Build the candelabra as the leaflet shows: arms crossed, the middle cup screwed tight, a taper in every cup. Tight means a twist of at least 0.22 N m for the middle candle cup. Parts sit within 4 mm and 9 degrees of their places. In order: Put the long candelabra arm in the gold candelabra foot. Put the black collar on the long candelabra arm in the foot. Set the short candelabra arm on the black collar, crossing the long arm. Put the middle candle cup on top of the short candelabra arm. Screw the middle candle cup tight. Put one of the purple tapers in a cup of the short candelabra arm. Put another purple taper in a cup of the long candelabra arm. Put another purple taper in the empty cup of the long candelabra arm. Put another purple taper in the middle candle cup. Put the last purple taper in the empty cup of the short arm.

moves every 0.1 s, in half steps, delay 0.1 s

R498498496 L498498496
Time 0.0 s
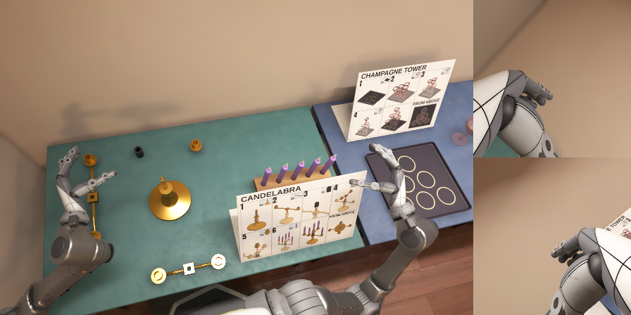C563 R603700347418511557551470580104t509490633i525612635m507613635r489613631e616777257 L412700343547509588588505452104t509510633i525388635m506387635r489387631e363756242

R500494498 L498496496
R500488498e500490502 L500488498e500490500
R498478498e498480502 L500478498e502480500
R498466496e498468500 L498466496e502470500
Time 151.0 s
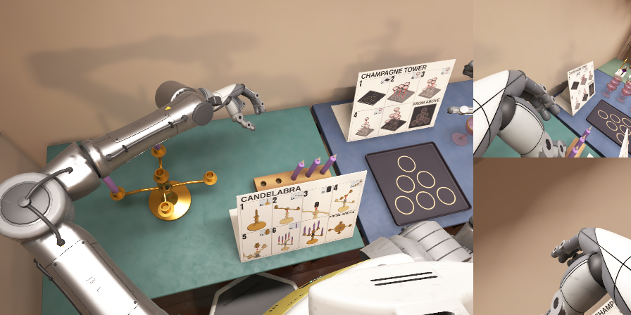C563 R646643373414512549544470585104t509490633i525612635m507613635r489613631e667720284 L526678368570566473464499407040t514477634i526422636m507421636r489457571e428630289

L578576519501510496500e556562562
L572584516502512498500
L569588514502512498500
L563594513500510498500
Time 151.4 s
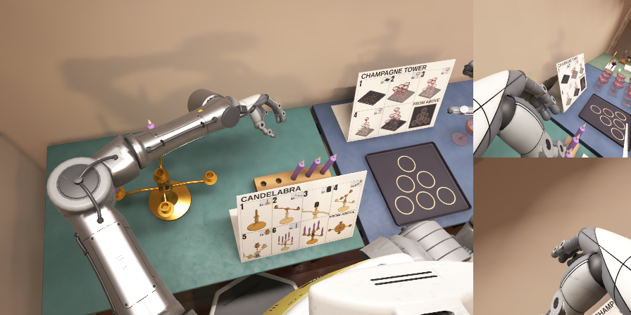C563 R646643373414512549544470585104t509490633i525612635m507613635r489613631e667720284 L542695372568565466456500410040t514477634i526422636m507421636r489457571e440644301

L555598510500510498500
L550602507500510498500e561594527
L544604504500510498500e562592519
L538606503500510498500e567596513
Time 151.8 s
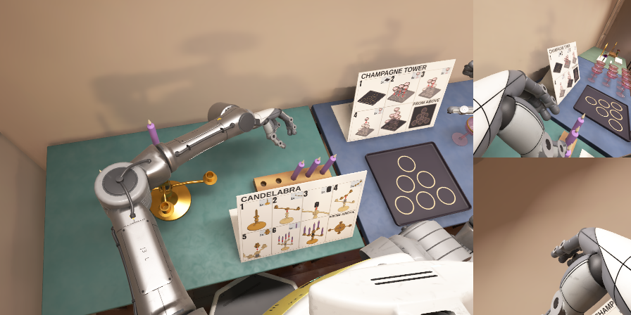C563 R646643373414512549544470585104t509490633i525612635m507613635r489613631e667720284 L553716374566563460448500414040t514477634i526422636m507421636r489457571e452664306

L534606503500512500500
L526592500502510500500
L519570497502506500500
L509542495
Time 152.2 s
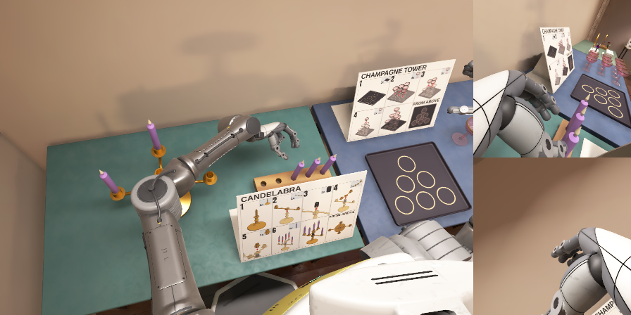C563 R646643373414512549544470585104t509490633i525612635m507613635r489613631e667720284 L559736374564563455442500418040t514477634i526422636m507421636r489457571e464681306

L503516496500502500500
L500500498
hold
hold
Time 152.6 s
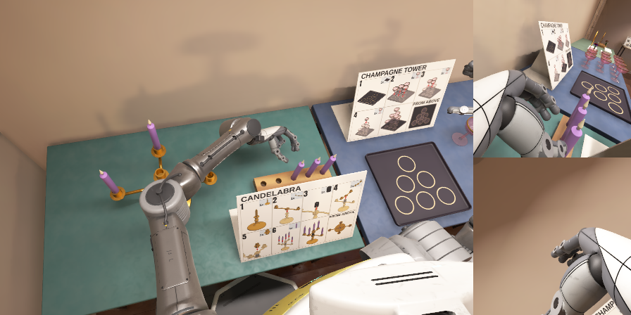C563 R646643373414512549544470585104t509490633i525612635m507613635r489613631e667720284 L559738374563562454441500419040t514477634i526422636m507421636r489457571e467683306

hold
hold
L497496495
hold
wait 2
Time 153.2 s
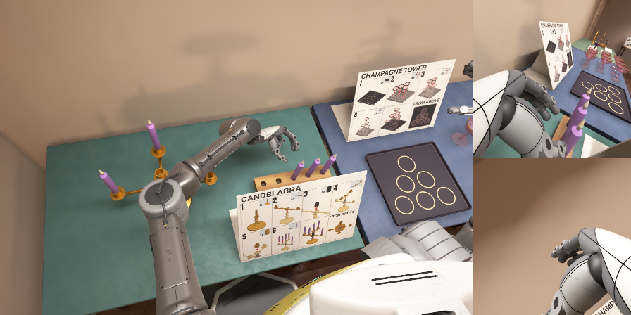C563 R646643373414512549544470585104t509490633i525612635m507613635r489613631e667720284 L559738374563563454441500419040t514477634i526422636m507421636r489457571e466683306

L514514488502498500500
L527530478
L536534473e518514501
L534530473t500498500i500502500m500502500
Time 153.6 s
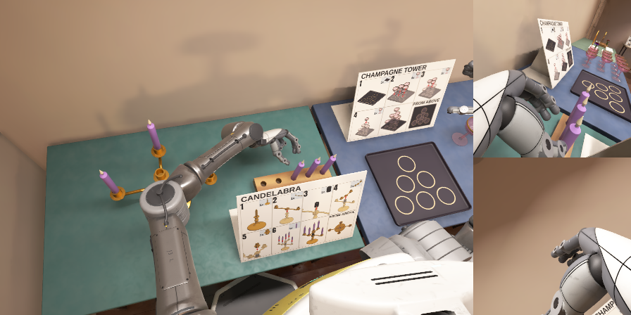C563 R646643373414512549544470585104t509490633i525612635m507613635r489613631e667720284 L563742372563563455442501419040t514477634i526422636m507421636r489457571e467685306

L530528476t501494500i500506500m500506500
L525526479
L516514486t501495500i500506500m500506500
Lt501496500i500506500m500506500
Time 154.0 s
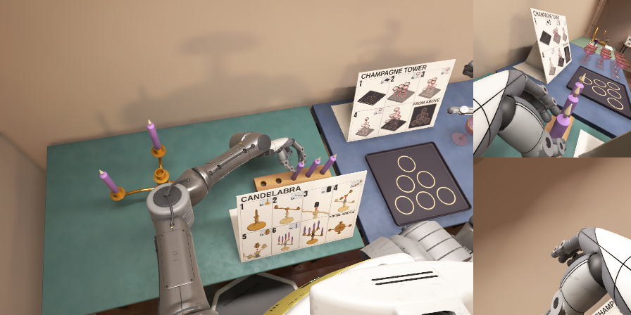C563 R646643373414512549544470585104t509490633i525612635m507613635r489613631e667720284 L569748368564563455442501419029t515472634i526427636m507427636r489457571e470688305

Lt501496500i500506500m500506500
Lt501496500i500506500m500506500
Lt501496500i500506500m500506500
Lt501496500i500506500m500506500
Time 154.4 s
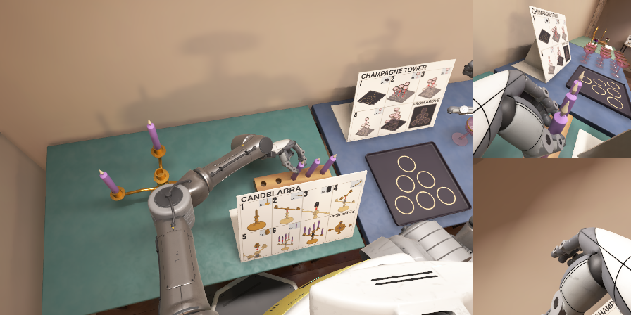C563 R646643373414512549544470585104t509490633i525612635m507613635r489613631e667720284 L569748367564563455442501418019t515468634i526433636m507433636r489457571e470688305

L501494496t500496499i499502499m500502499
L501476496t501491497i499503498m500503497r500499498
L499456496t501485496i499504498m500505497r500500497
L498446498t501486496i499505498m500506497
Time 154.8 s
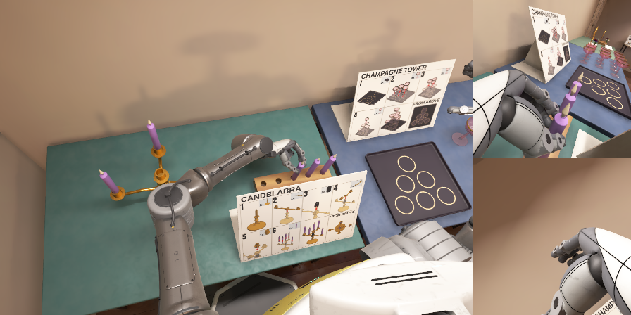C563 R646643373414511549544470585104t509490633i525612635m507613635r489613631e667720284 L569745367564563455442501418016t516467634i526435635m507435635r489456570e468685306

L501452496t501487496i499507498r500500497
L499470496t501488497m499507497r500500497
Lt501488497r500500497
L500496498t501488496r500499497
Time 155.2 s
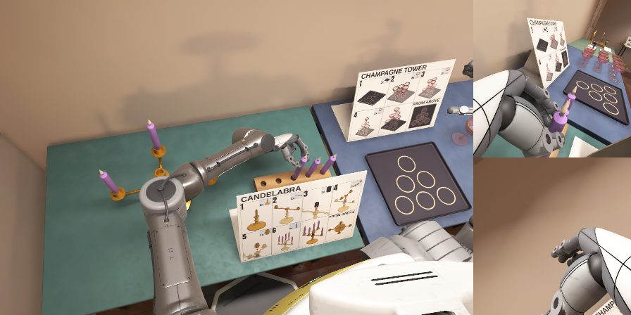C563 R646643373414511549544470585104t509490633i525612635m507613635r489613631e667720284 L569738367563563456442501418015t516466634i526436635m507435635r489456566e466680307

Lt501487496r500499497
L497494495t501487496r500499497
L485476492500496500500t501487497r500499497e481470503
L469452490500490502500t501487497e457442504
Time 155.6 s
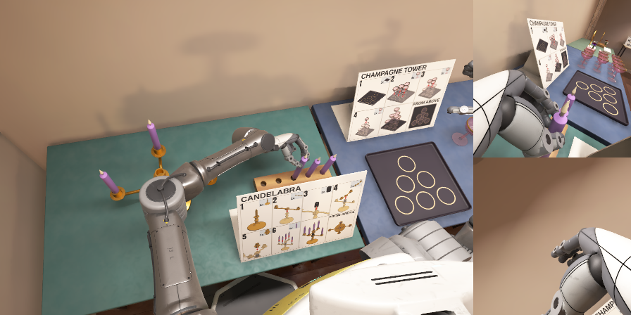C563 R646643373414511549544470585104t509490633i525612635m507613635r489613631e667720284 L569737367564563455442501418015t516467634i526436635m506435635r489455562e464678307

L449430487502486502500t501487497r500499499e436414499
L434420481502484502500t501487496r500499499e426396492
L424418479500484502500t501487496e430388484
L419424476500484502500t501487496
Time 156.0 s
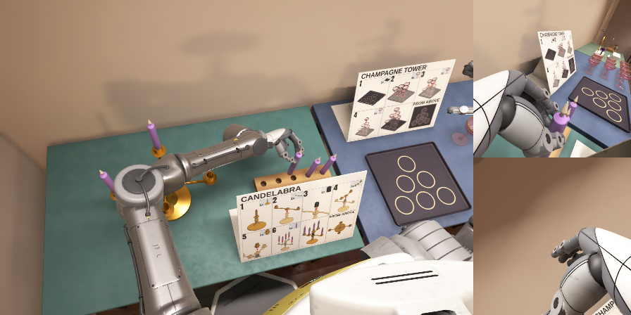C563 R646643373414511549544470585104t509490633i525612635m507613635r489613631e666720284 L558723365567565463451501413015t516466634i526436635m506435635r489454560e449656306

L413432476500484502500t501487496
L407442475500484502500t501487496
L403452474500484502500t501487496
L399458474502484502500t500487497
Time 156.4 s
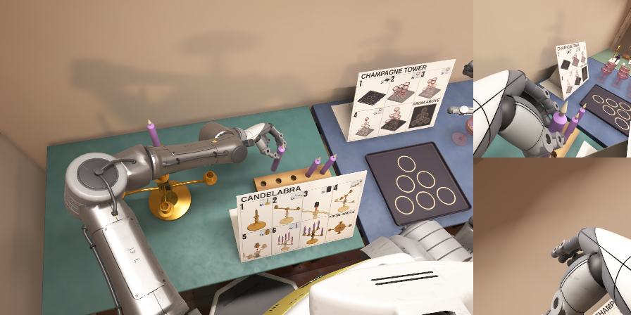C563 R646643373414511549544470585104t509490633i525612635m507613635r489613631e666720284 L542711362570565471462500408015t516466634i526436635m506435635r489454560e439639300

L395466473502484502500t500487497
L393474471499484504500t500487497
L393482471499484504500t500487496
L393486473500484502500t500487496
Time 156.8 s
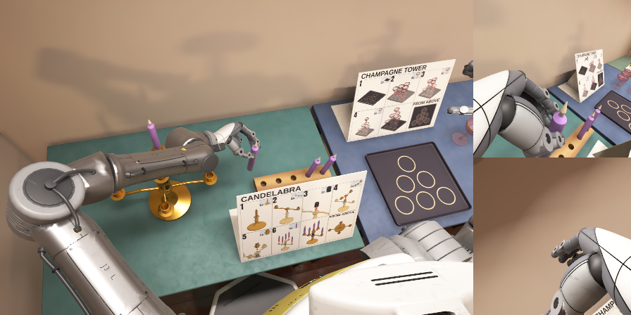C563 R646643373414511549544470585104t509490633i525612635m507613635r489613631e666720284 L520704358572567481474501404015t516466634i526436635m506435635r489454560e427625287

L393490473500484502500t500487496
L397494473499484504500t500487496
L416496478502488502500t500487496m500506498
L442496484500492502500t500487496
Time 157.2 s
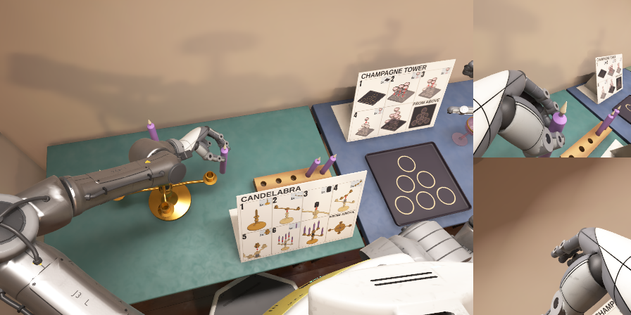C563 R646643373414512549544470585104t509490633i525612635m507613635r489613631e666720284 L495702353572568491487501401015t516466634i526436635m506435635r489454560e414622269

L469498492500496502500t500487496
L490498497t500488496
L500500498500500500500t500488496
Lt500488496
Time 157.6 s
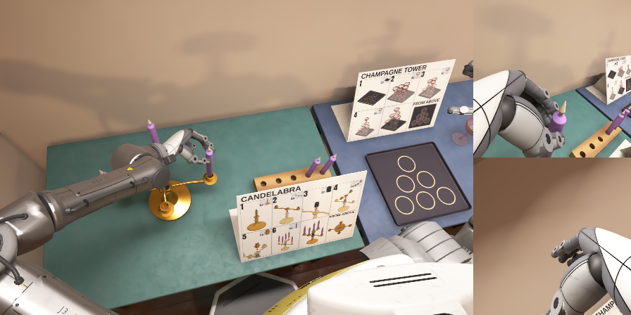C563 R646643373414511549544470585104t509490633i525612635m507613635r489613631e666720284 L490702352572569493490501401015t516466634i526436635m507435636r489454560e412622266

Lt500487496
Lt500487497
Lt500488497
L501498496t500488497
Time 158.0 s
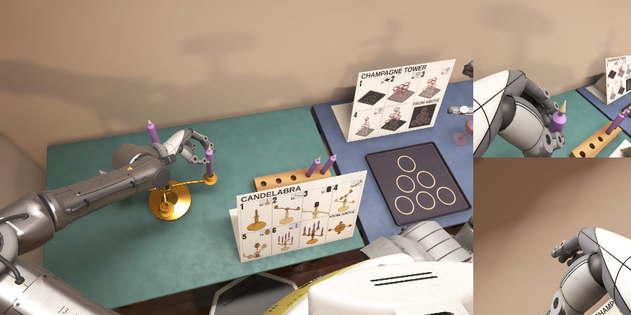C563 R646643373414512549544470585104t509490633i525612635m507613635r489613631e666720284 L490702352572569493490501401015t516466634i526436635m507435636r489454560e412623265

Lt500487496
Lt500487496
Lt500487496
Lt500488496
L501500496t500488496
L500500498502498502500t500488496
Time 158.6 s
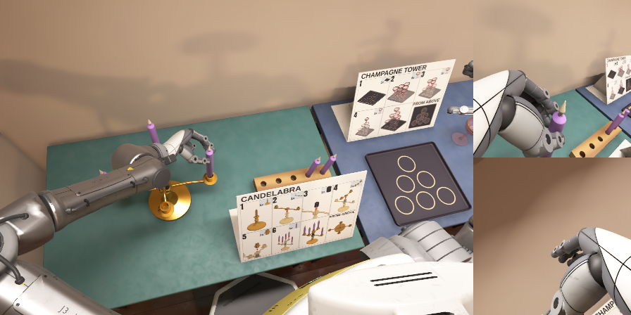C563 R646643373414512549544470585104t509490633i525612635m507613635r489613631e666720284 L490702352572569493490501401015t516466634i526436635m507435636r489454560e412622266

L500504498t500488497
L500506498t500488497
L501510496t500488497
L499506496t500487496
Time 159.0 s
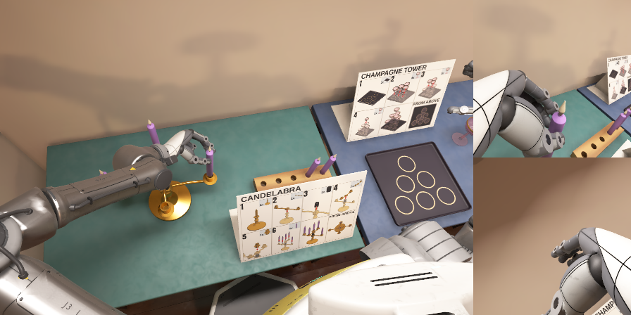C563 R646643373414511549544470585104t509490633i525612635m507613635r489613631e666720284 L490703352572569494491501400015t516467634i526436635m507435636r489454560e414620267

L499506496t500487496
L499508496t500487496
L501510496t500488497
L500510498t500488497
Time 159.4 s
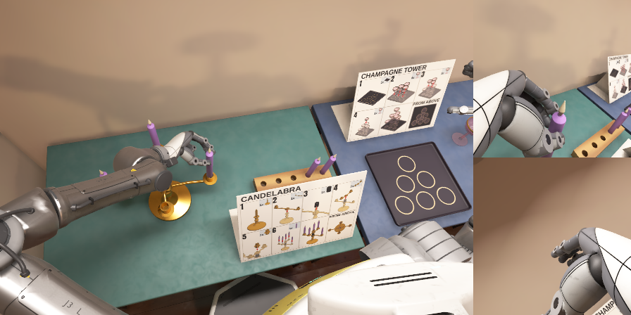C563 R646643373414512549544470585104t509490633i525612635m507613635r489613631e666720284 L490705352572569494491501400014t516466634i526436635m507435636r489454560e414621268

L500508498t500488497
L499508496t499488497
Lt499488497
L499508496500500500500t499488497
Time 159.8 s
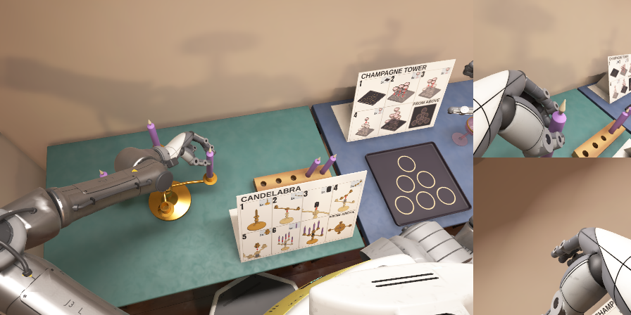C563 R646643373414511549544470585104t509490633i525612635m507613635r489613631e666720284 L490706353572569494491502400014t516466634i526436635m507435636r489454560e414622268

Lt499488497
Lt499488497
L501502494t499488497
L499492494t499489497
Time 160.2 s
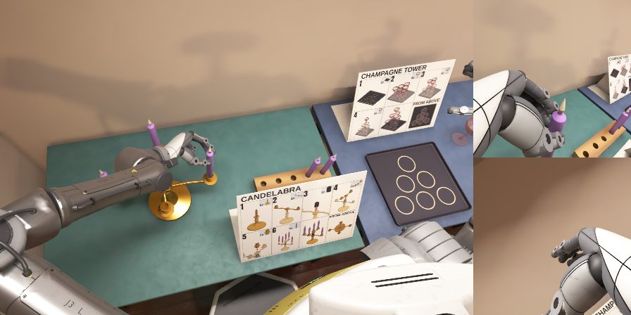C563 R646643373414511549544470585104t509490633i525612635m507613635r489613631e666720284 L490705353572569495491502400014t516466634i526436636m507435636r489454560e414622268

L499486494t499488496
L501478496t499488496
L501480496t499488496
Lt499488497
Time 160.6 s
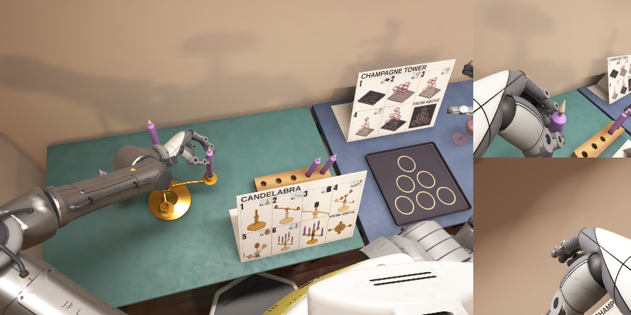C563 R646643373414512549544470585104t509490633i525612635m507613635r489613631e666720284 L490702352572570494491501400015t516466634i526436635m507435636r489454560e414619267

Lt499488497
Lt499488497
Lt499487496
Lt499487496
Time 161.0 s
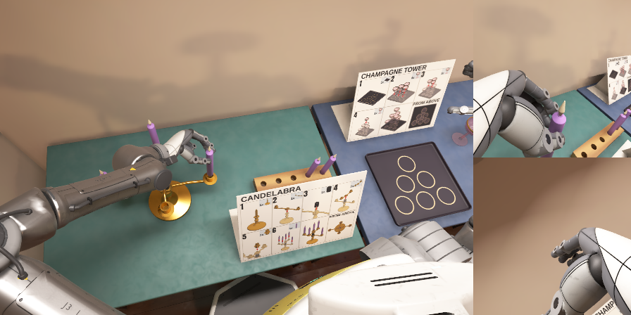C563 R646643373414512549544470585104t509490633i525612635m507613635r489613631e666720284 L490702352572569494491501400015t516466634i526436635m507435636r489454560e414620267

Lt499488496
L499498496502500500500t499488497
L496498497t499488497
L496502497t499488497
L498508498t499487496
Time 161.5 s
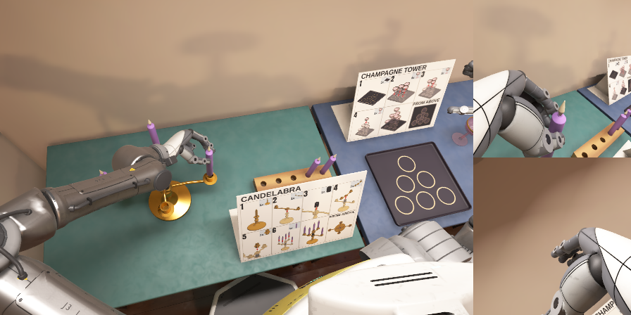C563 R646643373414511549544470585104t509490633i525612635m507613635r489613631e666720284 L490702352572570495491502400015t516466634i526436635m507435636r489454560e414620267

Lt499487496
L500502498t499488496
L501502496t499488496
L501506496t499488497
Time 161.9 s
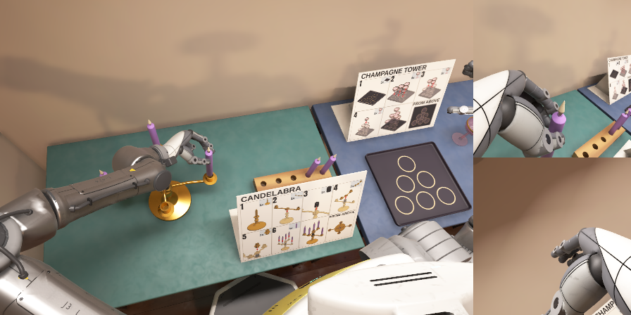C563 R646643373414512549544470585104t509490633i525612635m507613635r489613631e666720284 L490704353572570495491502400015t516466634i526436635m507435636r489454560e414621267

L499506496t499488497
L499506496t499488497
L499506496t499488496
L500506498t499488496
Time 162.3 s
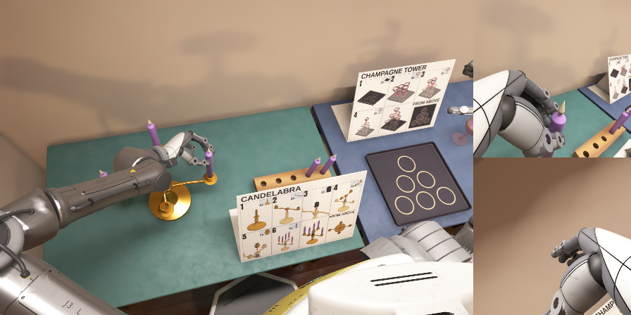C563 R646643373414512549544470585104t509490633i525612635m507613635r489613631e666720284 L489705352572570495491502400015t516466634i526436635m507435636r489454560e414622268

L500504498t499488496
L501504496t499488497
Lt499488497
Lt499488497
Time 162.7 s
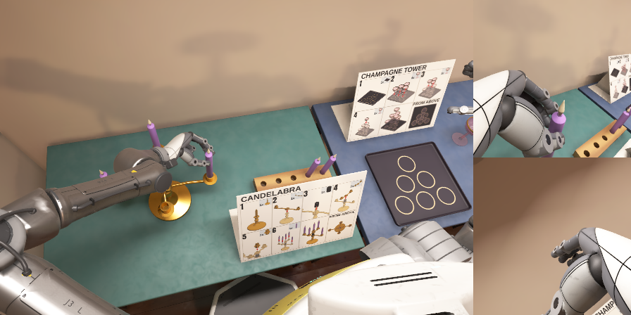C563 R646643373414512549544470585104t509490633i525612635m507613635r489613631e666720284 L489707352572570495491502400015t516467634i526436635m507435636r489454560e414622268

Lt499488497m500506497
Lt499488496
L500500498t499487496
L500512498t499487496
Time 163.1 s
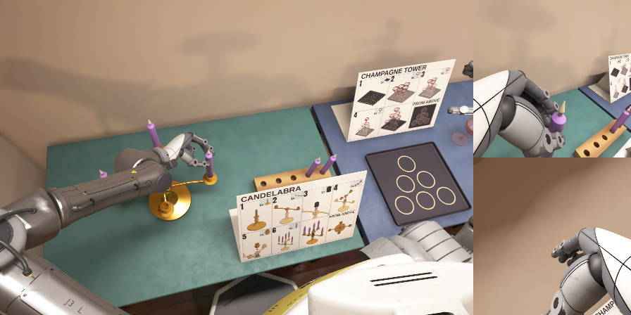C563 R646643373414512549544470585104t509490633i525612635m507613635r489613631e666720284 L489707352572570495491502400015t516467634i526436635m507435635r489454560e414622268

L501524496t499488497
L499524496t499488497
L499516496t499488497
L499508496t499487497
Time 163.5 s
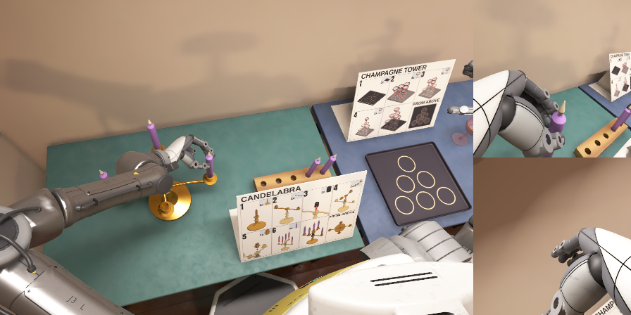C563 R646643373414512549544470585104t509490633i525612635m507613635r489613631e666720284 L490711353572570495491502400015t516467634i526436635m507435635r489454560e414625270

Lt499487496
Lt499487496
Lt499487496
Lt499488497
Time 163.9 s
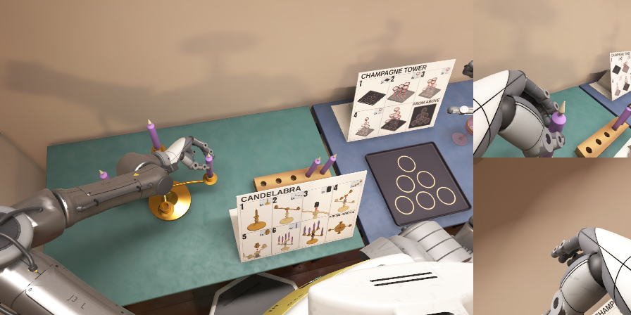C563 R646643373414512549544470585104t509490633i525612635m507613635r489613631e666720284 L489712352572570495491502400014t516466634i526436635m507435635r489454560e414625270

Lt499488497
Lt499488497
Lt499489497i499505498m500505498
Lt500496499i499502499m500502499
Lt500501500i500499500m500499500
hold
Lt500501500i500499500m500499500
Li500499500m500499500
Lt500502500i500498500m500498500
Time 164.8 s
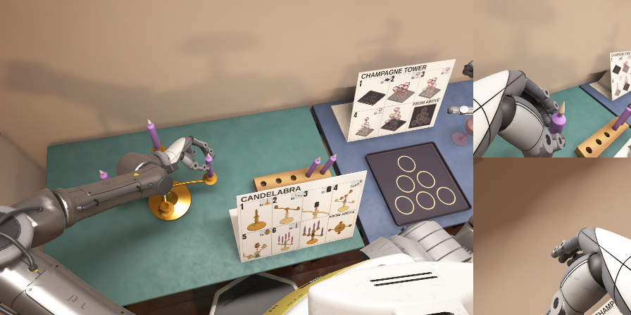C563 R646643373414512549544470585104t509490633i525612635m507613635r489613631e666720284 L489712352572570495491502400019t515469634i526434635m507433636r489454560e414625270

Lt499505500i500493500m500493500r500501502
Lt499508500i500490500m500490500r500501506
Lt499508500i500489500m500490500r500501507
Lt499505500r500501506
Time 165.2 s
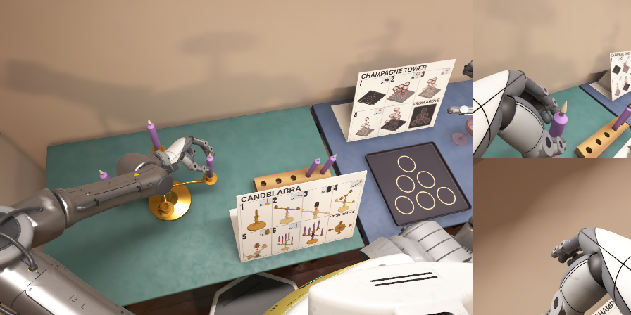C563 R646643373414511549544470585104t509490633i525612635m507613635r489613631e666720284 L489712352572570495491502400035t514476634i526425635m507424636r489455565e414625270

Lt500502500r500501505
Lr500501504
hold
Li499500500
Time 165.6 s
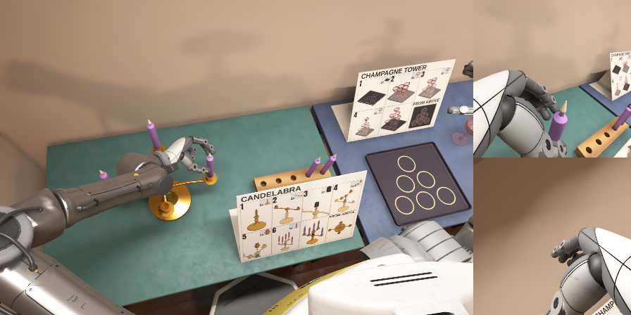C563 R646643373414512549544470585104t509490633i525612635m507613635r489613631e666720284 L489712352572570495491502400040t514478634i526421635m507421636r489456571e414625270

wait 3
L498496498
L486482498
L468468498e472526458
L456452500e465534445
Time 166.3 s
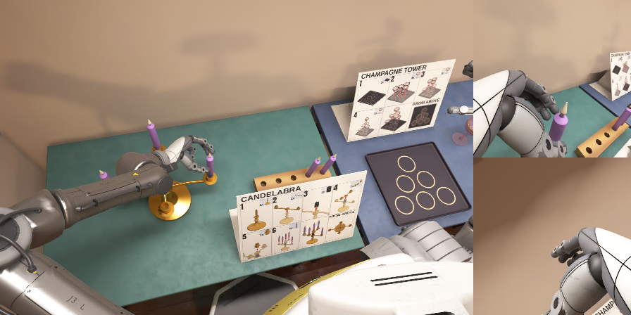C563 R646643373414511549544470585104t509490633i525612635m507613635r489613631e666720284 L488710353571570495491502400040t514478634i525421635m507421636r489456571e411627266

L455442502500502500500
L489434509502506502500
L536428517501510504500
L573428524501512504500
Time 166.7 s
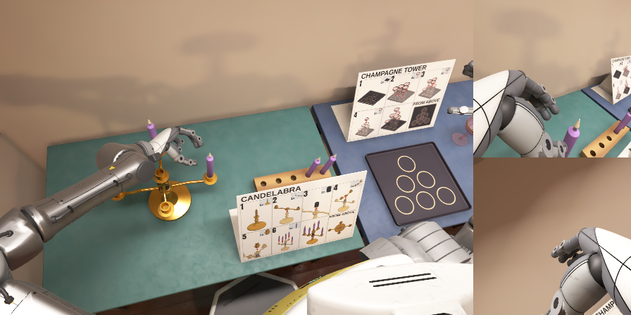C563 R645643373414512549544470585104t509490633i525612635m507613635r489613631e666720284 L481700354571570494489502401040t514478634i525421635m507421636r489456571e407630259

L589432527501512504500
L597442528501512504500e551448566
L599450526502512502500e559452571
L601462526502512502500e563462571
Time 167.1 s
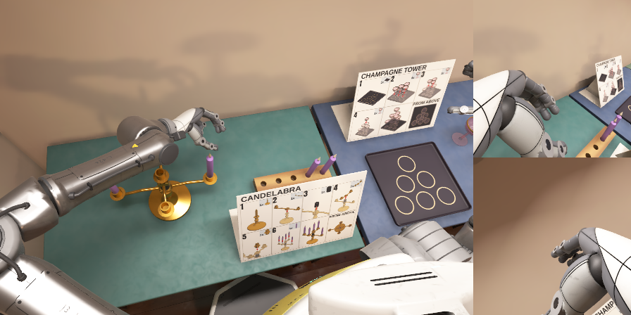C563 R646643373414511549544470585104t509490633i525612635m507613635r489613631e666720284 L499686359568573488480503402040t514478634i525421635m507421636r489456571e416619270

L603472527501512504500e569468572
L607484527501512504500e574478575
L609494528502512502500e578486574
L608508525502512502500
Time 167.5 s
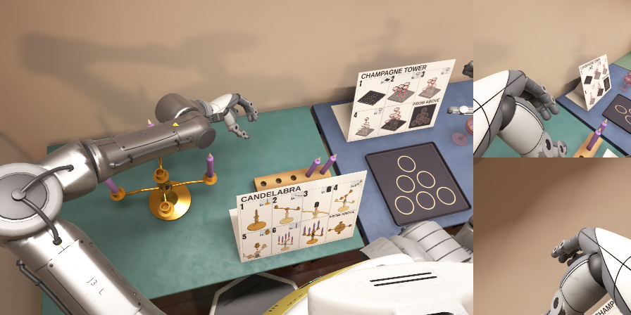C563 R646643373414512549544470585104t509490633i525612635m507613635r489613631e667720284 L523680366564575482470502405040t514478634i525421635m507421636r489456571e434612288

L606520525501512504500
L602532522503512505500
L598544522504512503500
L592558519502512502500
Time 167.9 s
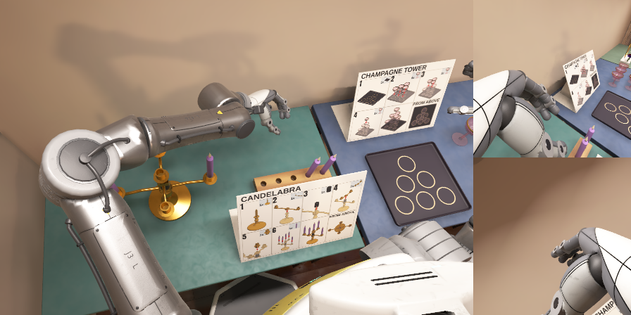C563 R646643373414512549544470585104t509490633i525612635m507613635r489613631e667720284 L543685371560576477462502407040t514478634i525421635m507421636r489456571e446614299

L585568516501510504500e577554555
L577580513503510505500e574562549
L569586512504512503500e567578542
L560594506502512502500e560592535
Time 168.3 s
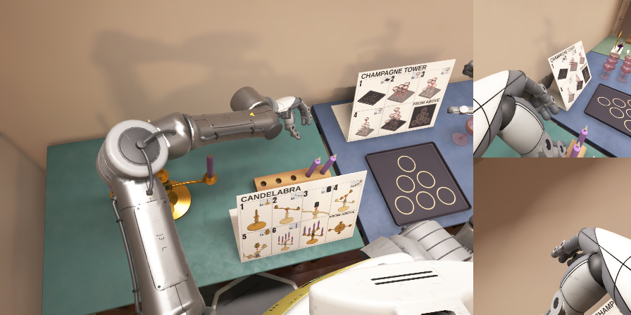C563 R646643373414512549544470585104t509490633i525612635m507613635r489613631e667720284 L561699374556578472454501411040t514478634i525421635m507421636r489456571e461626310

L550598505502510502500e553604528
L542602502503510505500
L534602501503510505500
L525588497504510503500
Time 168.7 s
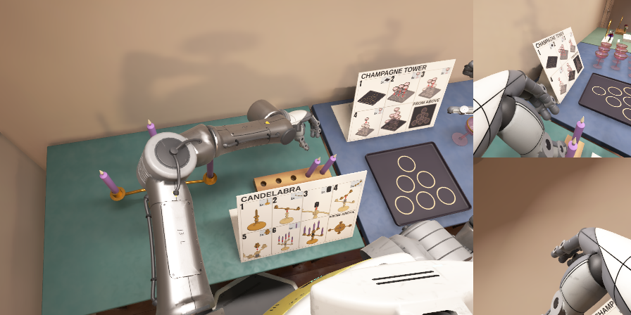C563 R646643373414512549544470585104t509490633i525612635m507613635r489613631e666720284 L572719376551579467446500416040t514478634i525421635m507421636r489456571e472646315

L517564496502506502500
L507536497502502502500
hold
L498500498502500500500
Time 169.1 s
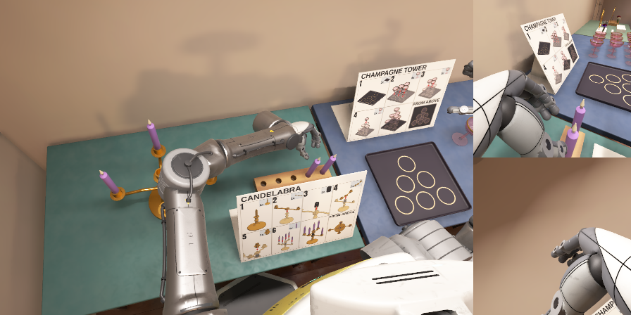C563 R646643373414512549544470585104t509490633i525612635m507613635r489613631e666720284 L577733376548581465442500419040t514478634i525421635m507421636r489456571e478661315

hold
hold
L510518489
L521536483
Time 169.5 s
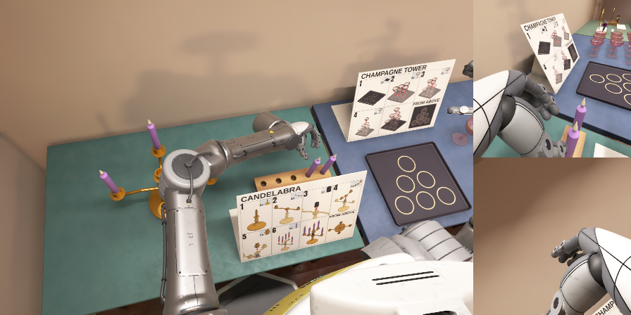C563 R646643373414512549544470585104t509490633i525612635m507613635r489613631e666720284 L576734376548581466441500419040t514478634i525421635m507421636r489456571e478662315

L527544480500498500500e521540495
L525540481t500497500i500502500m500502500e517546492
L523538479t501494500i500505500m500506500e516550490
L519532482e516546490
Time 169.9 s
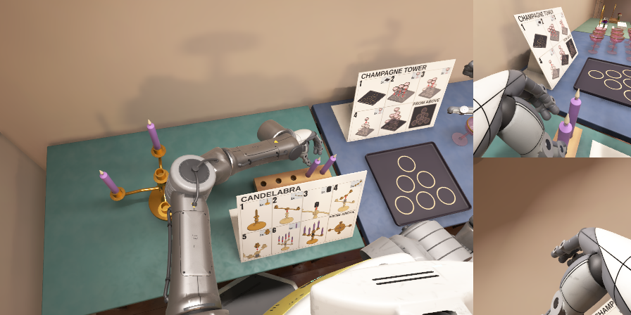C563 R646643373414511549544470585104t509490633i525612635m507613635r489613631e667720284 L581742373548581466442500419040t514477634i525422635m507422636r489456571e481668314

L512518490t501495500i500505500m500506500
Lt501496500i500505500m500506500
Lt501496500i500505500m500506500
L499498496t501496500i500505500m500506500
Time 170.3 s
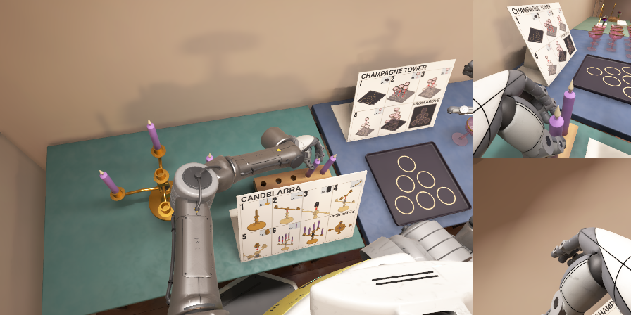C563 R646643373414512549544470585104t509490633i525612635m507613635r489613631e667720284 L584747371548581466442500419026t515471634i525428635m507429636r489456571e483674313

Lt501496500i500505500m500506500
Lt501496500i500505500m500506500
L499494496t500501500i500505500m500501499
L499476496i500506500
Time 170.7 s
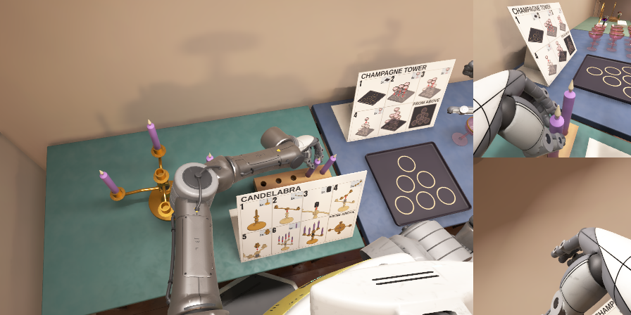C563 R646643373414512549544470585104t509490633i525612635m507613635r489613631e667720284 L584747371548581466442500418017t516468635i525434636m507435636r489456571e483674313

L499454496t501494498i500501499m499504498
L501446496t502487497i500502498m499506498r500500498
L501452496t502486496m499506498r500500497
L499470496t501489498i499504499
